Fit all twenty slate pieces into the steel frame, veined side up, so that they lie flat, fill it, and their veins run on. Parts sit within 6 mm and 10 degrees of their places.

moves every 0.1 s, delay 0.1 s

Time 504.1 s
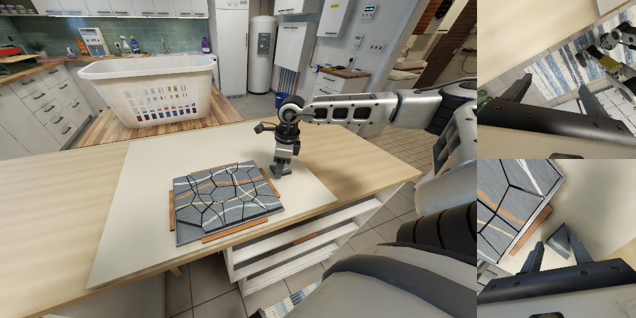C540 R534595348500600500526500597042e596526314 L396576240500600501594500465092e385531168 E471540

hold
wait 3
R500492500
R499484499
R492482494
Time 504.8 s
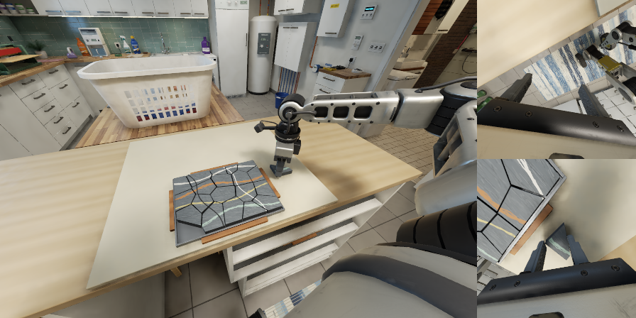C540 R534592348500600500526500597042e597526314 L396576240500600501594500465092e385531168 E471540

R484486487
R469490476500499500500
R456494466
R448498460499499500500e465488523
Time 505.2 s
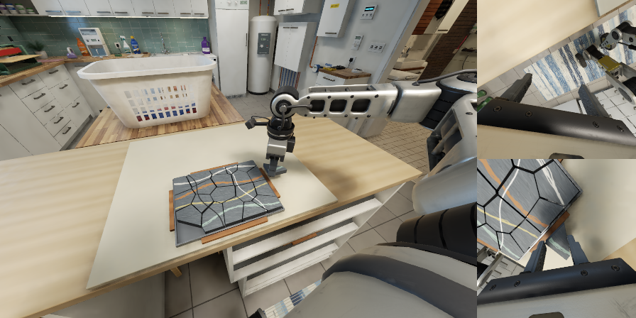C540 R522588338500600500525499597042e590523319 L396576240500600501594500465092e385531168 E471540

R446500458e457485524
R446500457
R446500457500499500500
R446500457
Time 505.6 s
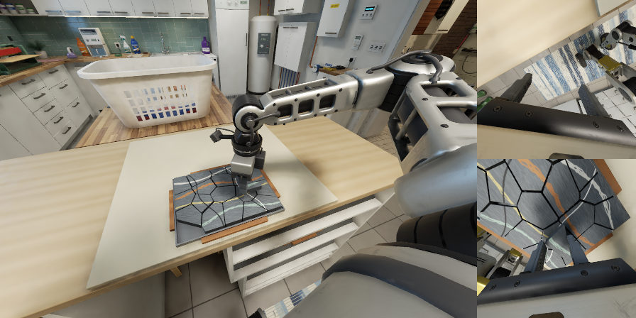C540 R499587320501600500524500597042e569518328 L396576240500600501594500465092e385531169 E471540

R446501457
R447501458500499501500e433494505
R449502460e436494499
R457502466
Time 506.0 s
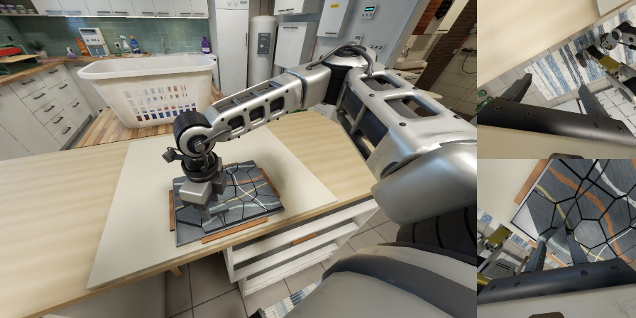C540 R477588302501600500523500597042e540516331 L396576240500600501594500465092e385531168 E471540

R467502474
R480501484
R490500492
hold
